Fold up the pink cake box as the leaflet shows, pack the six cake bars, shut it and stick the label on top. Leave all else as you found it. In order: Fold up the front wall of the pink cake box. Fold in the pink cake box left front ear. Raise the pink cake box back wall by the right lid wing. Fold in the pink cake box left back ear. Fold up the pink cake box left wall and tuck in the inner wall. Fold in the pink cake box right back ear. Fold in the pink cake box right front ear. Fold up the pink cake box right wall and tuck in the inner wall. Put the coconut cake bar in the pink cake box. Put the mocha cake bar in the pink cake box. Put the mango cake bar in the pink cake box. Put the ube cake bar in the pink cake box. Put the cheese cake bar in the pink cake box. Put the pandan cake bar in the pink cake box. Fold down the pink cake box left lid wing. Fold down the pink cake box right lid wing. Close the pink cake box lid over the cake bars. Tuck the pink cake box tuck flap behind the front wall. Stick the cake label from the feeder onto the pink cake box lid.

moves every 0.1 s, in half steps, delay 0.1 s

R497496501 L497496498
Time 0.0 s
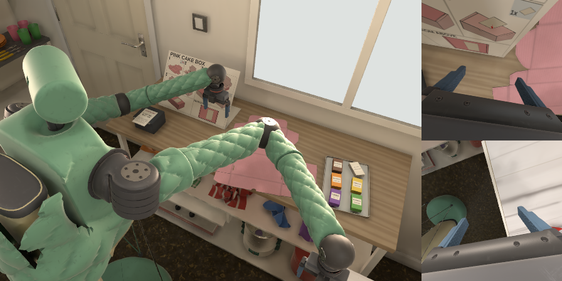C545 R576756347500600499584499445110e543708466 L501756553500600500584500445110e383746558

hold
R497496498 L499492497500502500500
L504486493501506498500e512486502
L510478487499510497500e514476508
L514470483500512496500e519468511
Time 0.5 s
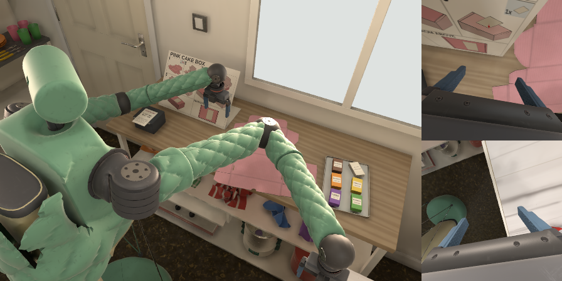C545 R576756347500600499584499445110e543708466 L503753551501600500580499441110e384744559

L517464477502516497500e523460513
L518460471502520497500e523452515
L520452468500522496500e525444516
L522450464500524496500e527438517
L520448461500526496500e530432517
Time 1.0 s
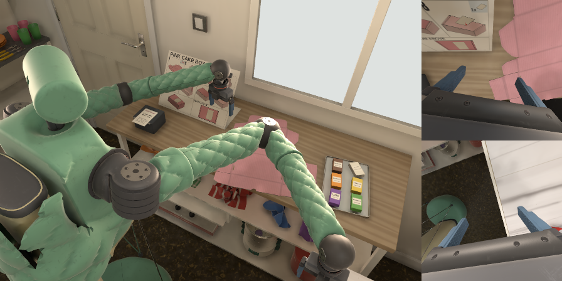C545 R576756347500600499584499445110e543708466 L509742543505600501567497426110e389730564

L519448458499528497500e528428516
L516444454501528498500e528420516
L512446454501528498500e526418515
L509448455500528500500e523416513
L506448456500530500500e525412509
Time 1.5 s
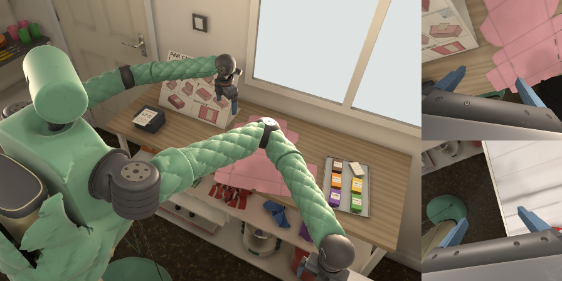C545 R576756347500600499584499445110e543708466 L513730533505600500548498412110e394709569

L505452455500528500500e525412505
L500458459499526502500e519416504
L496458461499524502500e518416501
L493464467501522503500e514420499
L492466468501520503500e513424498
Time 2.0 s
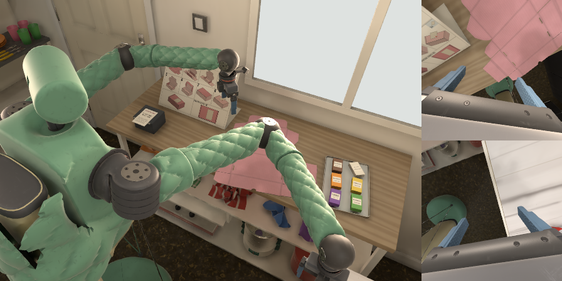C545 R576756347500600499584499445110e543708466 L514719521503600500524499403110e397684571

L490470472500518504500e513430493
L489474475498516503500e511436492
L488476480498514503500e506448494
L490476485499510502500e509452491
L489484487499508502500e509464491
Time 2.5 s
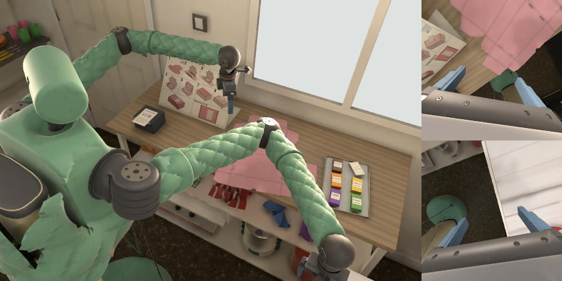C545 R576756347500600499584499445110e543708466 L512714516501600499512499401110e397666570

L491486491499506502500e509470491
L492488493499506502500e508480493
hold
hold
hold
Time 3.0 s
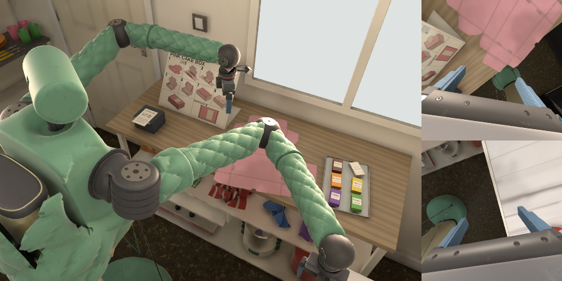C545 R576756347500600499584499445110e543708466 L511712515499600499508499400110e397660569

L497496498
hold
L493494496
L493492496
hold
hold
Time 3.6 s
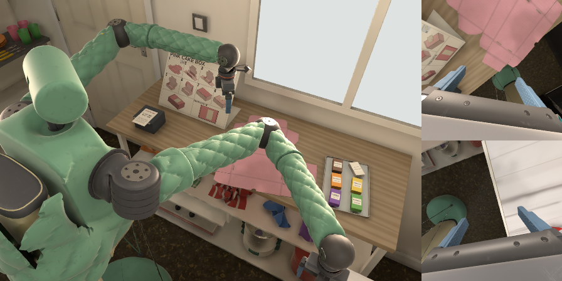C545 R576756347500600499584499445110e543708466 L511712514499600499508499400110e397660569

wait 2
R498496499
R501492498498498499500
R504488497
R504486497499498497500
R506484497497496496500
R509480496495494497500e489514508
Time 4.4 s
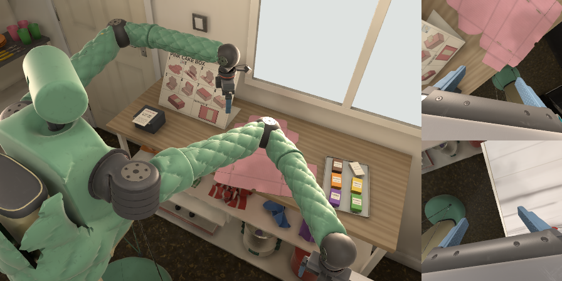C545 R577754347502600498585497447110e543707466 L511712514499600499508499400110e397660569

R510476494495494497500e490516506
R513472493495494497500e493512505
R515470494495492497500e492512507
R516466495493492496500e491510509
R519462495492490493500e491508509
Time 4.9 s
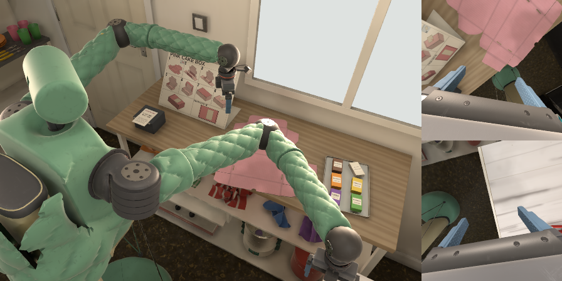C545 R582746346505600492588492454110e543710466 L511712514499600499508499400110e397660569

R521458496492490493500e491510509
R521456496491488495500e491516504
R523452497490488494500e490516506
R523450499490488494500e489516508
R525444500487486495500e489516508
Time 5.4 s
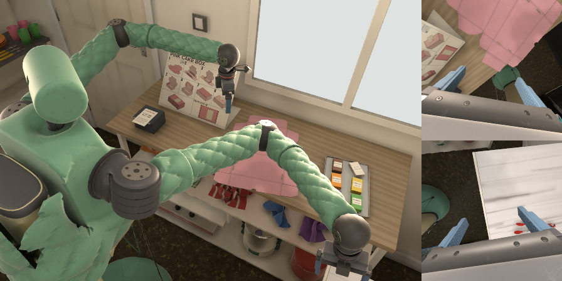C545 R588736345511598485592484464110e542712466 L511712514499600499508499400110e397660569

R524442502487486495500e489516508
R527438506488484493500e490518506
R527436508485484494500e488520505
R528432511485482494500e489518508
R529428514483482493500e488522505
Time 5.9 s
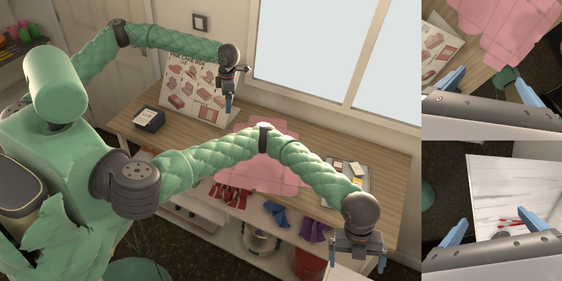C545 R596720347519595474595476480110e541714466 L511712514499600499508499400110e397660569

R527426517482480495500e488522505
R529424523482480495500e487520507
R527420529481480494500e487520507
R525420532480478496500e487522507
R524418539478478495500e486526504
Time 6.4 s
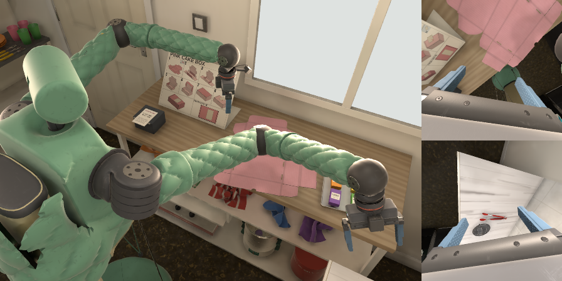C545 R604700354529588462595470503110e540718466 L511712514499600499508499400110e397660569

R523416545478478495500e485528503
R522414551477476496500e485530503
R520412559474474497500e485528503
R519414565474476497500e485526506
R515416572472476496500e484528505
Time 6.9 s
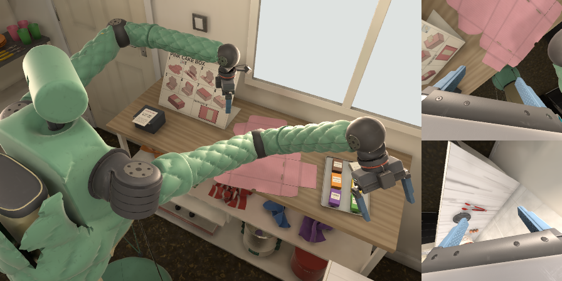C545 R611678369541577451591471530110e538723466 L511712514499600499508499400110e397660569

R513414580470474497500e481532505
R507418586469474499500e483530502
R503420593469474499500e484530500
R499424600469474499500e484532500
R495428607468474500500e483532502
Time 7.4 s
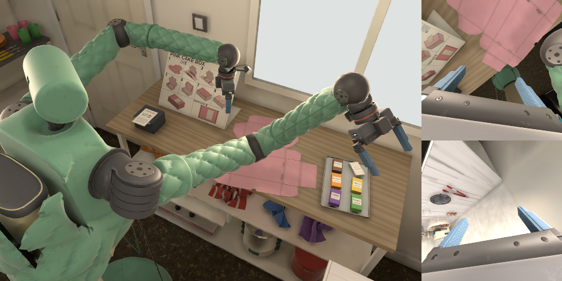C545 R613655396556559442578484560110e535729466 L511712514499600499508499400110e397660569

R490434616465474501500e481534501
R485438626463474500500e479536500
R478444630463474500500e480534498
R473452634461474501500e480536498
R467458637459476500500e482538495
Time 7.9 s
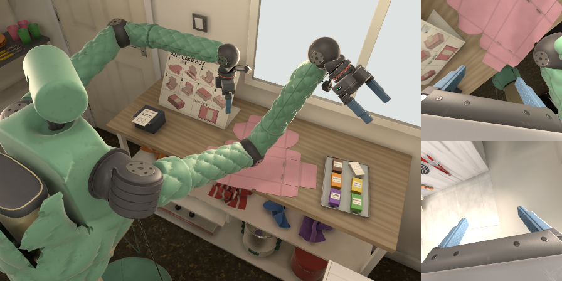C545 R608641431570539440562510578110e531736466 L511712514499600499508499400110e397660569

R466466632455478498500e486544483
R474470612447484493500e500552459
R493476567444492485500e516560434
R512478516451500482500e531556416
R523476479459506479500
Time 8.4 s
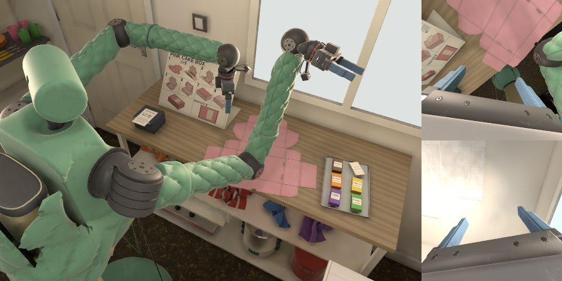C545 R605635450577506436558538572110e533748454 L511712514499600499508499400110e398660569

R523472463463508477500
R521470459465508476500
R515466460465508476500
R512462461465508476500e530524405
R511462465464506478500e527518405
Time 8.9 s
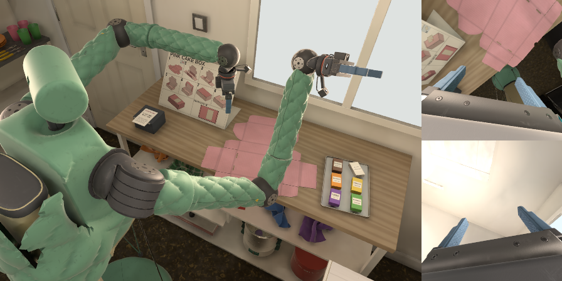C545 R611628441569469435571545553110e544756428 L511712514499600499508499400110e397660569

R509460471464506478500e528514401
R505460478463504477500e529508399
R502460485460504478500e525504397
R498460492459504479500e524498395
R494460499459504479500e523492396
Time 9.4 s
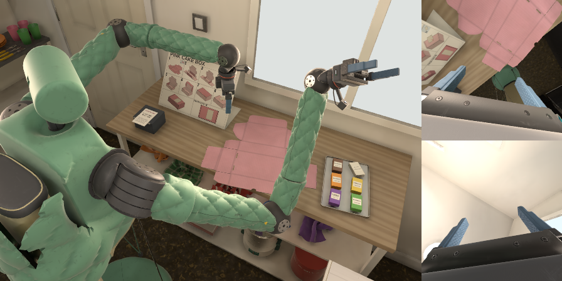C545 R614617435555432451584545532110e551757401 L511712514499600499508499400110e397660569

R492462507456504480500e521488397
R490466513455502482500e518482398
R489470519453502481500e517476395
R488476525454500484500e514472400
R486478533454500484500e513464402
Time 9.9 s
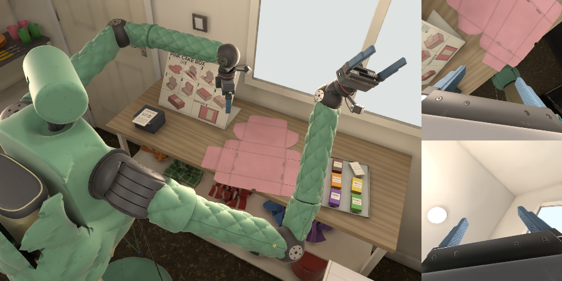C545 R612611440542412480591540514110e557751373 L511712514499600499508499400110e397660569

R483482539451500484500e513458407
R483490543450500486500
R483498548450500486500
R482502552450500486500
R483510555450500488500e507438422
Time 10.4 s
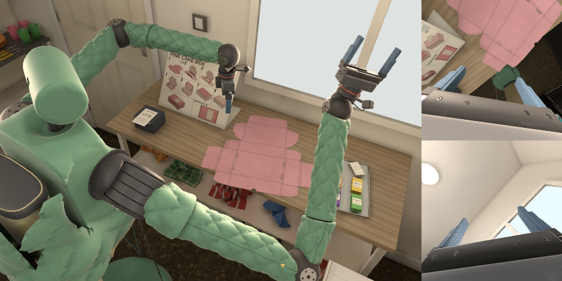C545 R609610452530407521595530498110e559738347 L511712514499600499508499400110e397660569

R484518557449500490500e505436429
R482526561446500490500e504430431
R484532562445498492500e505422437
R488542567442498493500e507412442
R495554571437498497500e507412454
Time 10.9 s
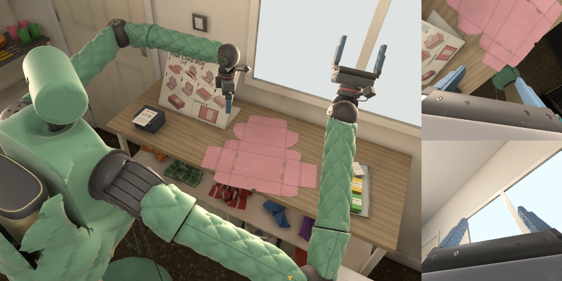C545 R606618469522426563598517487110e560719329 L511712514499600499508499400110e396660569

R502564570435496502500e508416465
R509570562435494510500e510438487
R518566549442494514500e511458504
R516556541451494514500e514472517
R509546533463496514500e516502534
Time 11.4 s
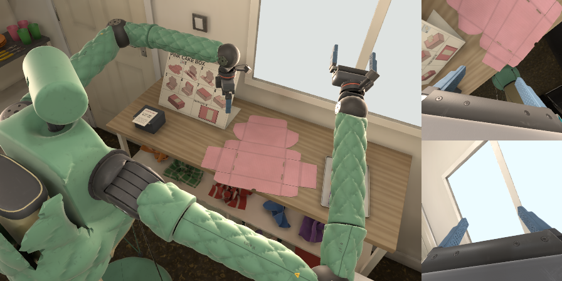C545 R611638486521473594597517484110e562700322 L511712514499600499508499400110e397660569

R505538528468496512500e515512536
R500534525472496510500e515516538
R495532522473494508500e515514538
R493530521476494505500e515512538
R492528518477496503500e513514535
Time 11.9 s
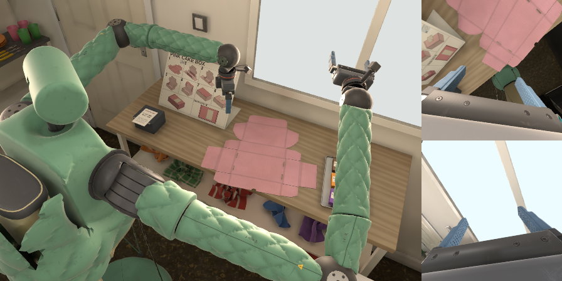C545 R612647492518496598597520483110e565697327 L511712514499600499508499400110e397660569

R490530517477496503500e513514535
R490528517477496503500e513510535
R490526515478496502500e515502536
R490524513478496502500e514500533
R491526509478496502500e512504532
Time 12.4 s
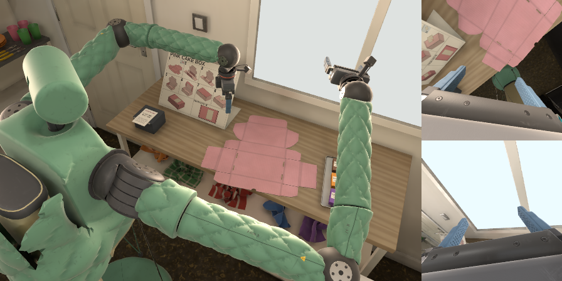C545 R610655497514516598597519483110e567695331 L511712514499600499508499400110e396661569

R491524509478496502500e512500532
R490524506477496501500e511498529
R491522504477496501500e512498532
R492520502478496502500e511496529
R493520501478496502500e510492526
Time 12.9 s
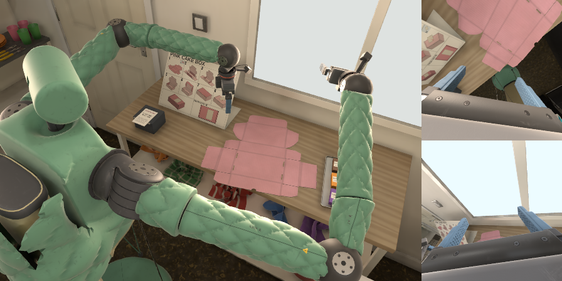C545 R609663499510536593597517483110e569691335 L511712514499600499508499400110e396660569

R493518496479496500500e510490526
R492516493479496500500e509494525
R493516492479498500500e509494525
R493516492478498502500e510488526
R494514490479498500500e510488526
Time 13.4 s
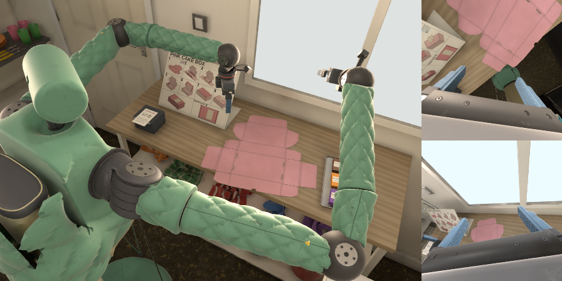C545 R608669498507553585598514483110e570687338 L511712514499600499508499400110e396660569

R495510488479498500500e509492525
R495508488481498501500e508486523
R494510485481498501500e507486520
R496508482481498501500e508490523
R496506482481498501500e509486521
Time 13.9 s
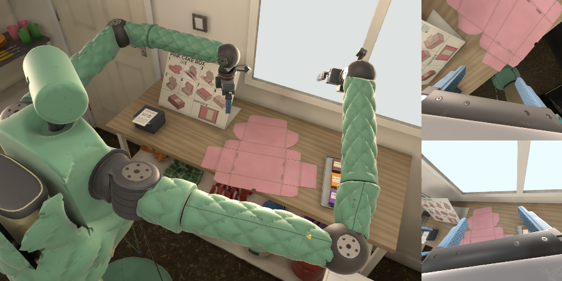C545 R608673493505568573598512483110e571682340 L511712514499600499508499400110e396660569

R496506482481498501500e507486520
R498504478479500500500e507486520
R497504477479500500500e505486519 Le512504495
R497504477482498499500e503484515 L496498500
R497500476484498500500e505488516
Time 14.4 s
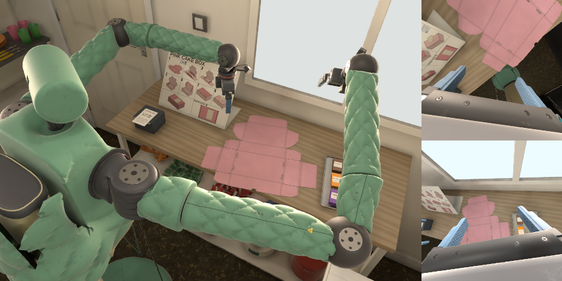C545 R608675489504579562598509482110e571678341 L511712514499600499508499400110e396660569

R500498475484500500500e505488516
R498500474481500501500e503482515
R498498474481500501500e505486516
R498494474484500500500e505488519
R498496474484500500500e505484516
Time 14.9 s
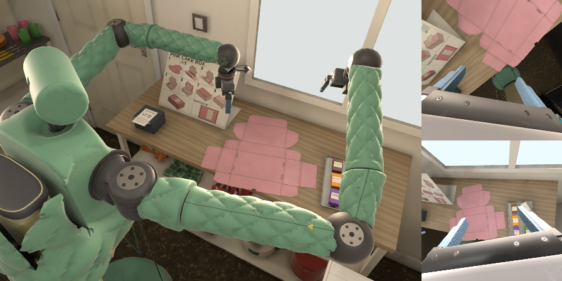C545 R609675481503588547598506481110e571673342 L511712515499600499508499400110e396659569

R499496470484502500500e501484510
R499494472486502501500e502484513
R499492472486500501500e502486513
R498492474486500501500e505488516
R499492472486500501500e505488516
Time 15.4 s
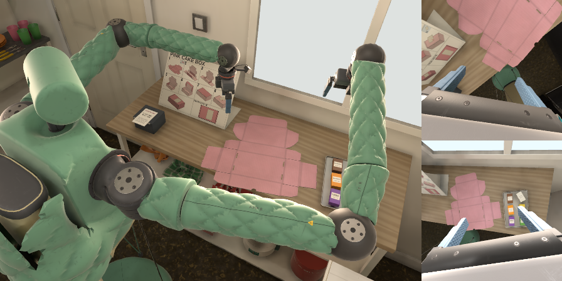C545 R609675475503593537598505480110e571669342 L511712515499600499508499400110e396660569

R499494472486500501500e501484510
R498492471487502499500e501486510
R497490473488502500500e501488510
R498490474488502500500e502484513
R499490472488502500500e501488510
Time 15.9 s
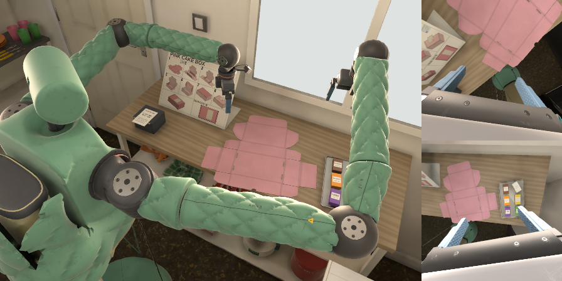C545 R610674467503597524597503478110e570666341 L511712514499600499508499400110e396660569

R498488474488500500500e505488516
R497490476487500502500e502486513
R499490477490502501500e501486510
R499488477490502501500e501490510
R497488476490502501500e501488510
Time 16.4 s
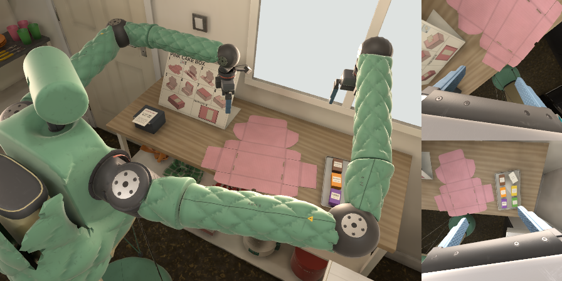C545 R611672461502599516597502477110e570663340 L511712515499600499508499400110e396660569

R497490477490502501500
R498490478493502501500
R497490480493500501500
R497490480493500501500e501488507
R496490482493502501500e501484510
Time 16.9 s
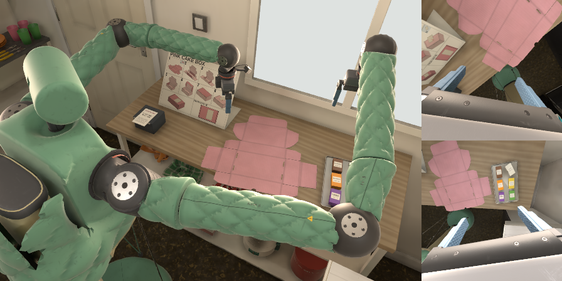C545 R611670455501600508597501475110e569661339 L511712515499600499508499400110e396660569

R495488484493502501500e501488510
R497490485493500501500e502490513
R496492486495500502500
R498492487496502500500
R498492487496502500500
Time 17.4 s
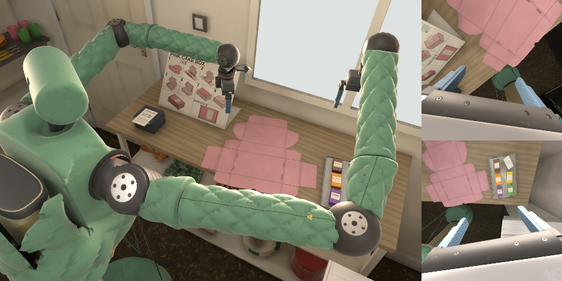C545 R611669452500600503597501474110e569659339 L511712515499600499508499400110e396660569

R498492487496500500500
R497492489496500500500
R496492491e501486510
R495492493497500501500e501488510
R495492493
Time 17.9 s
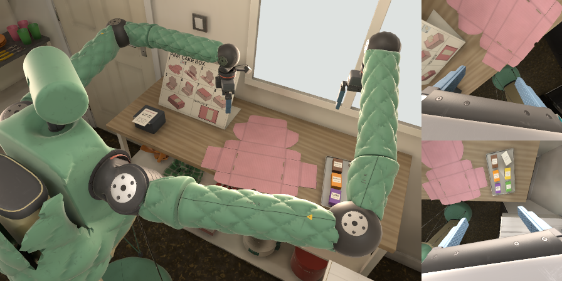C545 R612668449500600500597500474110e568658338 L511712515499600499508499400110e396660569

R496496495497500501500
R497496496
R497496498
hold
hold
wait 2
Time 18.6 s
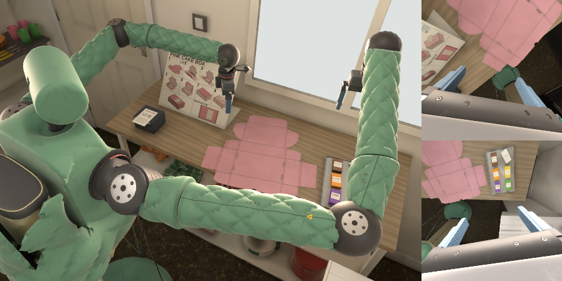C545 R612668449500600499597500474110e568658338 L511712514499600499508499400110e396660569

R494494499
R492492498
hold
hold
R496496500
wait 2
B497496503
B493491508
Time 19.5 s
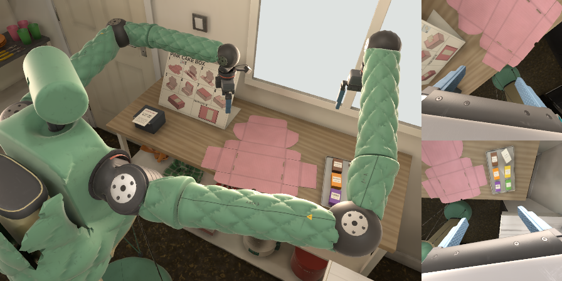C545 R611667449500600499597500474110e569658338 L511712515499600499508499400110e396660569

B488485513
B484480517
B480474522
B476469527
B473466530
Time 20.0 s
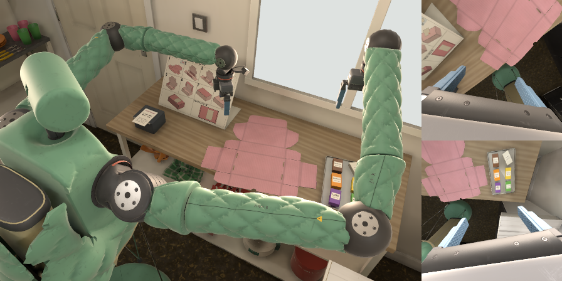C545 R612667450500600499598500480110e577658337 L508711510499600499515499401110e390660555

B470462533
B468458535
B466455539
B466455539
B464453539
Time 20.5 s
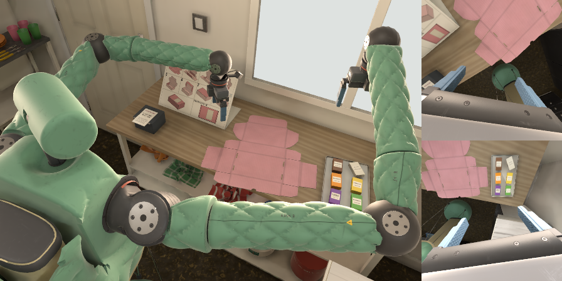C545 R613667455500600499600500495110e594658338 L502711499500600499529499404110e379660529

B463452541
B464452541
B466455538
B467457536
B469460535
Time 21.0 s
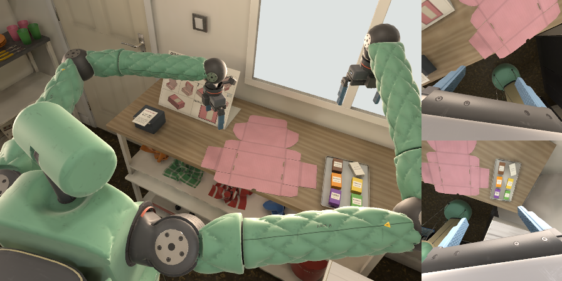C545 R614667459500600499600500509110e612658341 L498712486500600498542499409110e371660498

B471463532
B475467528
B478471524
B481475521
B485482516
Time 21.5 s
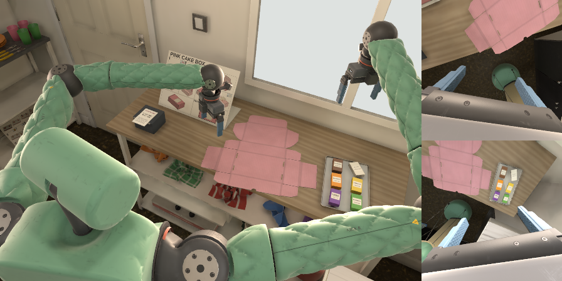C545 R615668462500600499598500519110e624658345 L496712478500600498551499414110e368660477

B490487512
B495493506
hold
hold
hold
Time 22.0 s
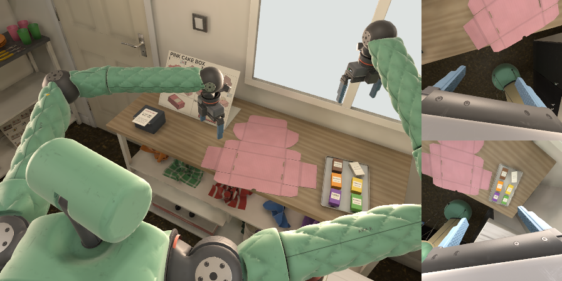C545 R614667464500600499598500521110e627658346 L495712476500600498553499415110e368660472

hold
hold
R470542513504486502492 L511520488500508500490
R440586533505474504484 L522544483500516500480
R427610542506468506500 L528558481500520500500
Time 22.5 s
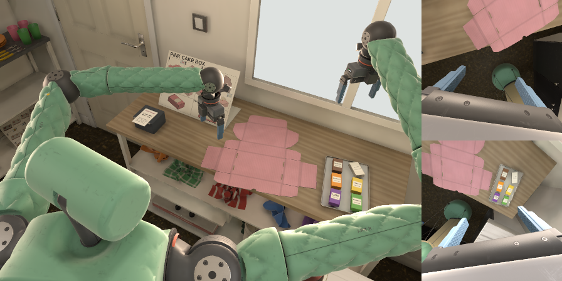C545 R610674465499600500596501528100e627660346 L497715474500600498550499413109e371663473

R429606542506466506493e498514526 L527556482502520499480
R430608539506466506500e497514531 L528558477502520499500
R429604538507466507492e496514537 L527554475502520499490
R429604538507466507500e493510543 L526552473500520500500
R430602539509468506492 L525552476500520500490
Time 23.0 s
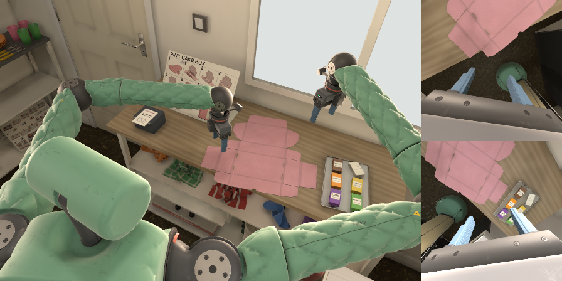C545 R593703476494600504583503555079e627664352 L505730470500600499533499406070e379671474

R429606542509468506500 L526558478500522500500e545538499
R432606543507468507492 L529554478502520499490e547534498
R431606544507466507500 L529554476501520497500e544538497
R430608542509466506493 L529556476499520498490e544540497
R428608540509466506500 L529554478500520500500
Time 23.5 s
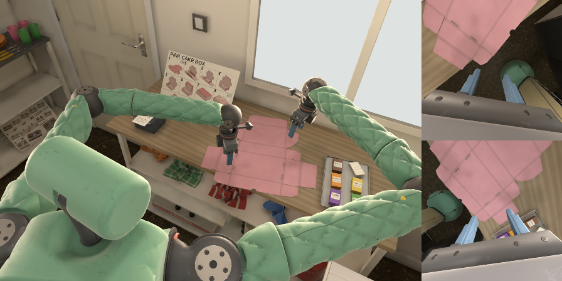C545 R573735489485599507561503579056e624668365 L514748464500600499513499401040e388679473

R431602541508468504492e475528579 L532550479502520499490
R435604536506468506500e474528577 L531554477502520499500
R441610530507466507492e474536573 L529556478502520499490
R452616522509468506500e476544562 L529554476502520499500
R461620514508470504500e478552558 L529556476500520500490
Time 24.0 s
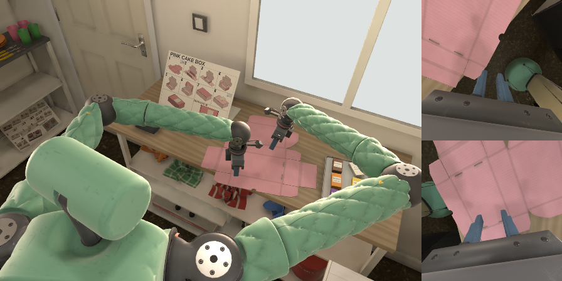C545 R559761497479597507537501593040e618676381 L521761459500600500496500400020e398688472

R478598507505480504500e479546545 L528552477500520500500
R489574502e483536535 L526554478502520499490
R497546499e488526525 L525554476502520499500
R498526497 L524548479502518499500
R497516499 L516532484499512498500
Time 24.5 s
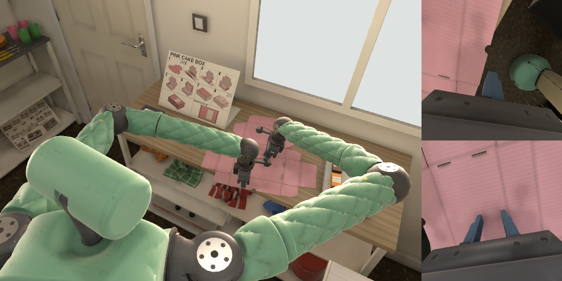C545 R556783499475597507526499597040e616683386 L529777454499600500477500403000e407696469

R497516499
R497516499
hold
hold
hold
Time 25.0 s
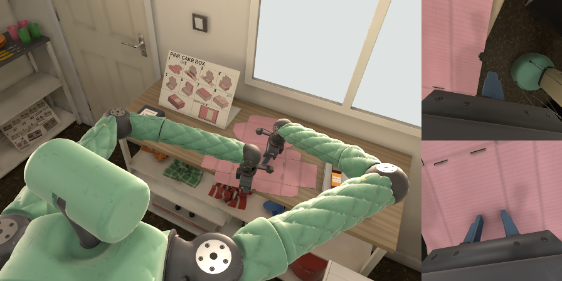C545 R556784499476597507526499597040e616683386 L531780452500600499474499403000e408698468

hold
hold
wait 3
L501512504
L503526508
L502530506501498502500
